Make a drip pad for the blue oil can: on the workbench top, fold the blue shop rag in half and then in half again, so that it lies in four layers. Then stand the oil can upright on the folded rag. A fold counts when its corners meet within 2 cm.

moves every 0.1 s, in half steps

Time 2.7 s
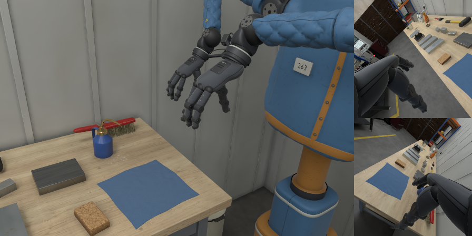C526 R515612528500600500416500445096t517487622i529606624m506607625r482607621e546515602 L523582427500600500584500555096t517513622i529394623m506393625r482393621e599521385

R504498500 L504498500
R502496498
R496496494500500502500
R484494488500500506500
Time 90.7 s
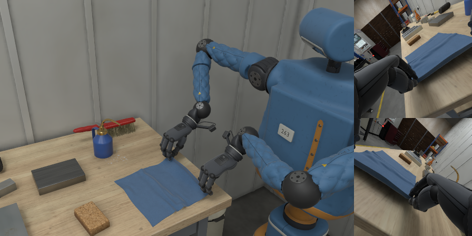C526 R502674516477596483422471445000t516543622i524556624m506555623r487551621e538589600 L533674471482598497581516556000t517456622i524444625m506446623r487449621e585626411

R520512511498500504500 L518512509500500502500e506516508
R512506506 L512506504
hold
hold
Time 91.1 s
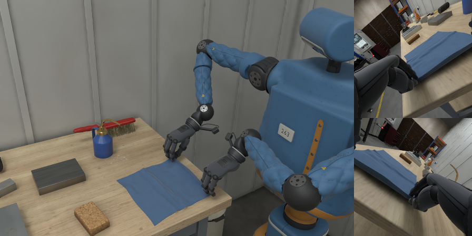C526 R504676517475595482422469445000t516543622i524556624m506555623r487551621e538589601 L536676472481598497581517556000t517456622i524444625m506446623r487449621e586628412

hold
R510498506504500494500t503512495i499491497r500501500 L508496504506500492500t502488495i499511496m500503499
R516498512506500490500t502506498i500495498m500500499r500503500 L514494508513500482500t501494498i499507497m500501500r500497500
R522498517t501492501i500505500m500508501r499507499 L520498511515500478500t500508501i500497499m500493501r499489500
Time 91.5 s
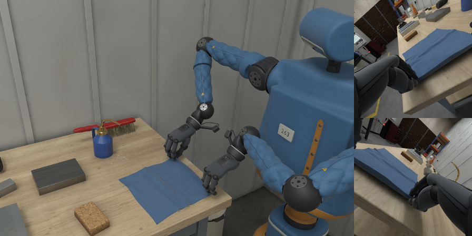C526 R506676519479597485421474444000t516543622i524557624m506555623r487553621e538586600 L537676474490599503582506557000t517457622i524443625m506445624r487448621e587629412

R527500519502500496500t501492502i500503501m500505502r499507500 L526500513515500478500t500508502i500498500m500496501r499493500
R529500519508500490500t500485502i501509501m500509502r499511500 L530500517508500486500t500515502i501493500m500491501r499492500
R528496517512500484500t500493501i500503500m500502500r500505500 L529496519t500507501i500496500m500497500r500497500
R518486509510498484500t500491500i501507500m500506500r499508500 L520488513500500502500t500508500i501493500m500493500r499493500
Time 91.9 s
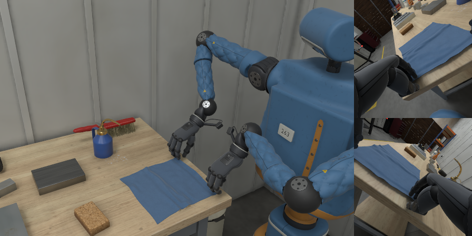C526 R512676523487599491419485443017t517530624i525563625m506563625r486563621e537579598 L543676478498600508582497557014t517469624i525438624m506438625r486439621e587630412

R506476502510498486500t500499500i500501500m500501500r500501500 L508476504498500504500t500501500i500498500m500499500r500497500e496498506
R498462496512500484500t500494500i501506500m500506500r499506500 L502462500496500506500t500506500i501494500m500494500r499493500e492490506
R490452490513500482500t500498500i500501500m500502500r500502500 L494454494496500508500t500502500i500498500m500498500r500498500e488476502
R469454475506500488500t500493500i501507500m500507500r499507500 L473456477496500506500t500507500i501493500m500493500r499493500e480450485
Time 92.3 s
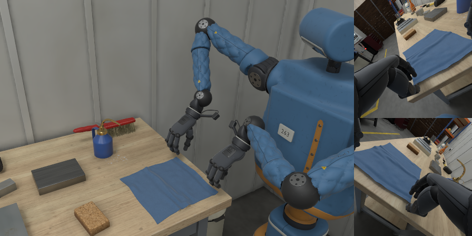C526 R510668522499600500419499441026t517525624i525568625m506568625r486568621e535565591 L542668477494600506582502557024t517473624i525433625m506433625r486433621e586628413

R447462460t500498500i500502500m500502500r500502500 L449462460t500502500i500498500m500498500r500498500e485448472
R435476452500500500500t500494500i501506500m500506500r499506500 L433474452t500507500i501494500m500494500r499494500
R429486450t500499500i500501500m500501500r500501500 L429488452t500502500i500499500m500499500r500499500
R429500450t500494500i501506500m500506500r499506500 L429502452t500507500i501494500m500494500r499494500
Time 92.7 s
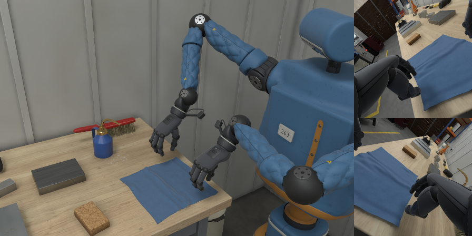C526 R495664511500600500419500442036t517521624i526573625m506573625r485573621e528559579 L527664466494600505582502557034t517479624i526428625m506428625r485428621e583618407

R431510452 L433510456500498500500m500495500
R441516458500498502500e462512443 L443516460498498498500
R451520467r500501500e468516449 L455520471498498498500r500498500
R465518477498498502500 L469518479498498500500
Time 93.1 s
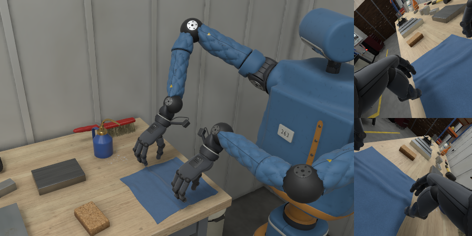C526 R482669502500600500420500441044t517517624i526577625m506577625r485578621e519561566 L514669458496600504581501558044t517483624i526423625m506423625r485423621e583617407

R478512485 L480514485
R490504494 L490506494
hold
R502498500500500500500
hold
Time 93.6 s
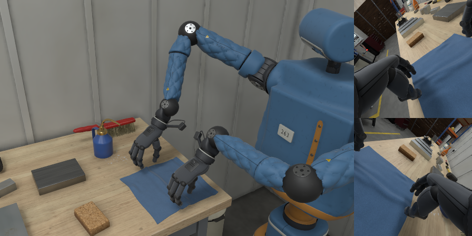C526 R480671501500600499420500440045t517517624i526577625m506577625r485578621e517564564 L512670457496600503581502558044t517484624i526423625m506423625r485423621e583617408

hold
hold
hold
R504496502
hold
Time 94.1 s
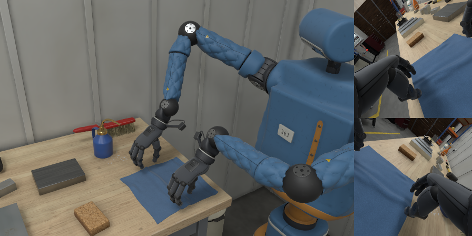C526 R480671501500600500420500440045t517517624i526577625m506577625r485578621e517564564 L512670457495600503581502558044t517484624i526423625m506423625r485423621e583617408

hold
R502496500
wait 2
R516506508i500499500m500499500r500499500 L516508506498500498500m500501500r500501500
R528518517 L528520515
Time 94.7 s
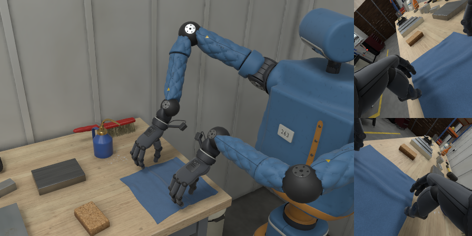C526 R482672503500600500420500440044t517517624i526577625m506577625r485577621e518565565 L514672458496600503581501558044t517484624i526423625m506423625r485423621e583618408

R526524517 L524526517e506522508
R516524510500500502500 L516526508500502500500t500499500e506522508
R510522504 L510522502
R504518500 L504516498
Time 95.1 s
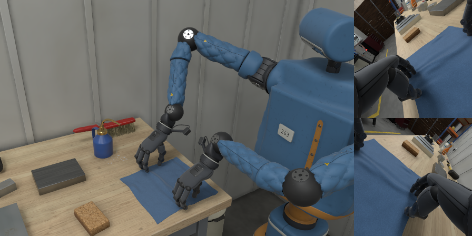C526 R484678505499600500420499440044t517516624i526577625m506576625r485577621e517571570 L516678460497600502582501558043t517483624i526423625m506424625r485423621e584622409

R502508500 L502510498
Rt500502500 Lm500499500
Rm500501500
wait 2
R502502500500502500500
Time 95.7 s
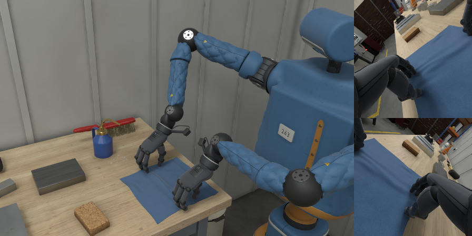C526 R484678505499600500420499440044t517516624i526576625m506576624r485577621e517572569 L516678460497600503582501558043t517483624i526423625m506424624r485423621e584622409

L504502500498500500500
R502500500
Rt501504500i500497500m500498500r500497500 L502504498t500498500i500503500m500502500r500503500
Ri500498500m500499500r501494500 Lt500497500i500502500m500501500r500505500
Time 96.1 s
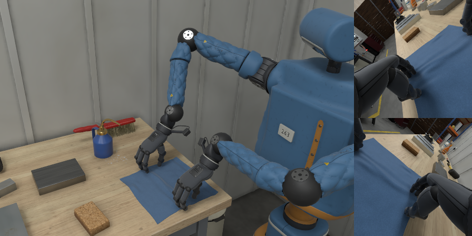C526 R484678504500600500419500441043t516516624i526576625m506576624r485576621e517571569 L516678460497600502582502558042t517483623i526424625m506424624r485424621e584622410

Rt501508499i500496499m500498500 Lt501493499i500503500m500502500r500505500
Rr500496500 Lt501492499i500503500
Rt500507499i500497500m500498500 Lm500502500r500502500
Ri500498500m500498500r500498500 Lt500496500i500502500m500502500r500502500
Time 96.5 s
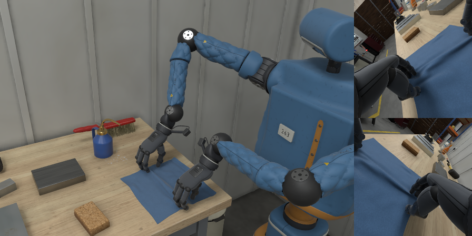C526 R484678504499600500419499441034t517523623i526572624m506574624r485570621e517572569 L516678460497600502582502558033t517476623i526428625m506425624r485429621e584622410

R504500502t500503500i500498500m500498500r500498500 Lt500496500i500502500m500503500r500503500
Rt500503500i500497500m500498500r500498500 Li500502500
Rm500498500r500498500 L504504498t500497500i500503500m500503500r500503500
Rt500503500i500497500m500497500r500498500 Lt500497499
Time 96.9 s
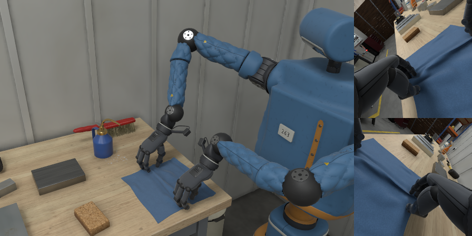C526 R484678505499600500419499441028t517526623i526569624m506572624r486568621e517572569 L516678460497600502582502558028t517474623i526430625m506428624r486432621e584622410

Rr500498500 Lt500496499i500502499m500502500r500502500
R502502500t500503500i500498500m500498500r500498500 Li500502499m500502500r500502500
Rt500503500i500498500m500498500r500497500 L504504498t500498500
R502500500i500498500m500498500
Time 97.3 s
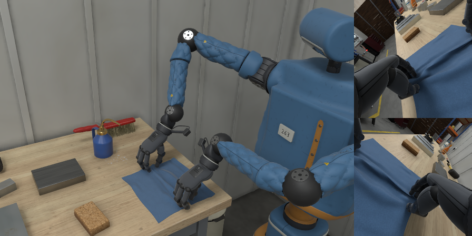C526 R484678505500600500419499441024t517528623i525567624m506569624r486565621e517572569 L516678460496600502582502558022t517470622i525433624m506431623r486435621e584622410

Rt501503499m500498500r500498500 L504506500
Rt501503499i500498499m500498500r500498500
Ri500498500 L504504498t500499500i500501500
Lr500501500
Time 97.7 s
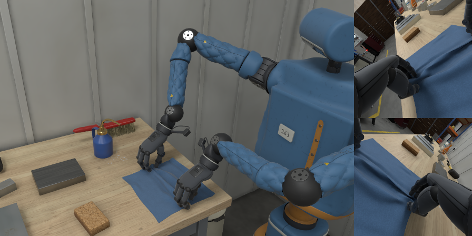C526 R484678504499600500419499441018t517531622i525565624m506566624r486562621e517572569 L516678460496600502582502558021t517470622i525433624m506431623r486435621e584622410

R504500502t500501500 Lm500501500
R504502502t500501500i500499500m500499500r500499500
Rt500502500
Lt500499500
Ri500498500m500499500 Li500501500
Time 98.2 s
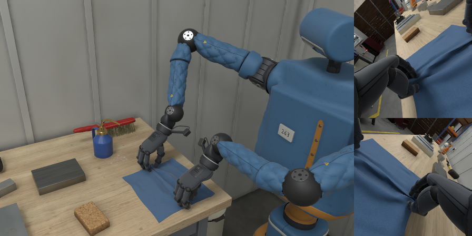C526 R484678504499600499419499441015t518533622i525563624m506565624r486561621e517572570 L516678460497600502582502558020t517470622i525434624m506432623r486436621e584622410

Rr500499500
Rt500501500 L504506498
Rm500499500r500499500 Lt500499500r500501500
L504504498m500501501
Rt500501500i500498499r500499500
Rm500499500 Lt500499500
Ri500499500 Li500501500
Lt500498500
Lm500501500r500501500
hold
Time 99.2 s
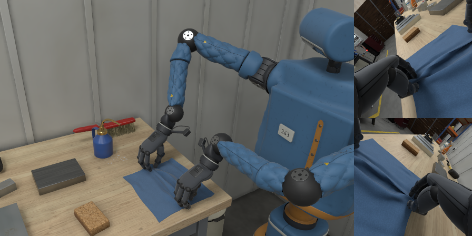C526 R484678505499600499419499441011t518535622i525561624m506563623r486560621e517572570 L516678460496600502582502558016t517468622i525435624m506434623r486437621e584622410

Rt500501500i500499500r500499500
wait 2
Rt500506499i500497499m500498500 Lt501494499i500503500m500502500
Rt501512496i499493498m500496499 Lt502488497i499507499m500504500
Rt501513496i499493498m500495499r500499500 Lt502487496i499508498m500504499r500501500
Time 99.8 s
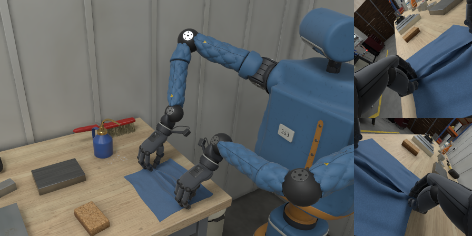C526 R484678505499600499419499441001t518542620i524557623m506560623r486559621e517572570 L516679460496600502582502558004t518460620i525440623m506437623r486438621e584622410

R504502500i500494499 L504504498t501490497i499507498m500504500r500502500
Rt501508497m500497500r500498500 Lt500494498i500505499m500503500r500503500
Rt501509497i499494498r500498500
Ri499493498m500497500r500498500 Lt500494498i500506498m500502500r500503500
Rt501510497r500498500 Lt501493498m500503500
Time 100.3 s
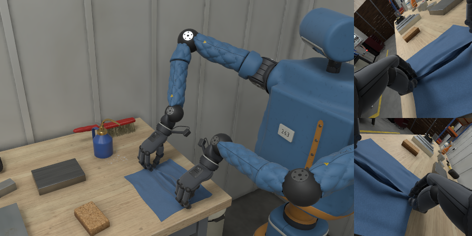C526 R484678504499600499419499441000t517542621i524557623m506558623r487556621e517572570 L516679460496600502582502558000t518456620i525442623m506441622r486441621e584622410

Rm500497499 Li499506498r500502500
Rt501511496i499492497m500497499r500498500
R504496502i499491497 L504498498t501493497i499507498m500502500r500501500
R504480500m500496499 L504484500i499508498r500501500
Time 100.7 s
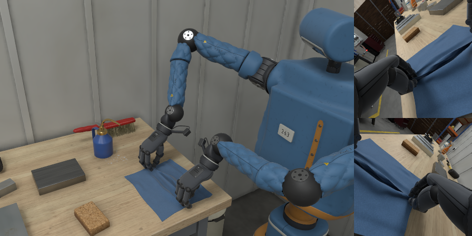C526 R484678505500600499419499441000t517543621i524557624m506557623r487554621e517572570 L516678460497600502582502558000t518456620i525442623m506442623r487443621e584622409

R504462500 L504464500m500503500r500501500
R506448500t502511496r500499500 L506448502502500500500t501492497r500501500
R508440502502500498500i499491497 L508440502502500498500i499508497r500502500
R510432502 L508432502502500496500t501491497i499509497m500503499
